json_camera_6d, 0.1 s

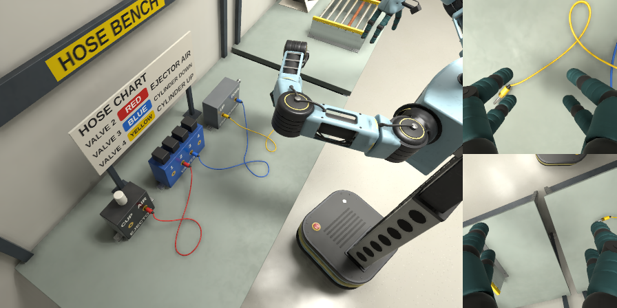R 537 -447 1037, 0 57 82, -78 51 -36, 112, tips 19 -66 131, 19 66 131, -19 66 131, -19 -66 131. L 209 -187 1095, 1 66 75, -98 17 -13, 60, tips 19 38 131, 19 -38 131, -19 -38 131, -19 37 131. Base. Camera 913, 1 -57 -82
{"right": {"position": [0.537, -0.447, 1.037], "rotation": [0.627, 0.643, -0.439, -0.779, 0.515, -0.358], "gripper": 0.112, "thumb": [0.019, -0.066, 0.131], "index": [0.019, 0.066, 0.131], "middle": [-0.019, 0.066, 0.131], "ring": [-0.019, -0.066, 0.131]}, "left": {"position": [0.209, -0.187, 1.095], "rotation": [0.211, 0.732, -0.648, -0.977, 0.166, -0.132], "gripper": 0.060, "thumb": [0.019, 0.038, 0.131], "index": [0.019, -0.038, 0.131], "middle": [-0.019, -0.038, 0.131], "ring": [-0.019, 0.037, 0.131]}, "base": [0.000, 0.000, 0.000]}

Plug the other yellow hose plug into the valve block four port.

{"right": {"position": [0.537, -0.447, 1.037], "rotation": [0.627, 0.644, -0.439, -0.779, 0.514, -0.360], "gripper": 0.112, "thumb": [0.019, -0.066, 0.131], "index": [0.019, 0.066, 0.131], "middle": [-0.019, 0.066, 0.131], "ring": [-0.019, -0.066, 0.131]}, "left": {"position": [0.263, -0.196, 1.103], "rotation": [-0.034, 0.721, -0.692, -0.999, -0.035, 0.013], "gripper": 0.060, "thumb": [0.019, 0.037, 0.131], "index": [0.019, -0.038, 0.131], "middle": [-0.019, -0.037, 0.131], "ring": [-0.019, 0.037, 0.131]}, "base": [0.000, 0.000, 0.000]}
